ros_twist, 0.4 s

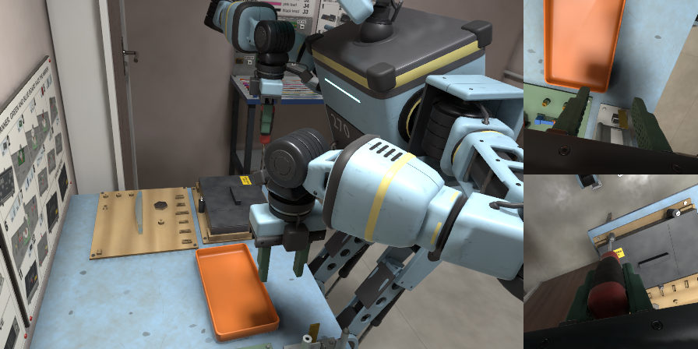R 304 -83 1049, 1 -1 -100, 19 98 -1, 29. L 392 320 959, 0 0 -100, -100 2 0, 50. Base. Camera 599 758 1399, -30 -82 -48, -95 29 9

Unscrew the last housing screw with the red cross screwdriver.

right_twist: {linear: {x: -0.001, y: -0.005, z: 0.001}, angular: {x: 0.00, y: 0.02, z: -2.23}}
right_gripper: {position: 0.000}
left_twist: {linear: {x: 0.000, y: 0.000, z: 0.000}, angular: {x: 0.00, y: 0.00, z: 0.00}}
left_gripper: {position: 0.050}
cmd_vel: {linear: {x: 0.000, y: 0.000}, angular: {z: 0.000}}
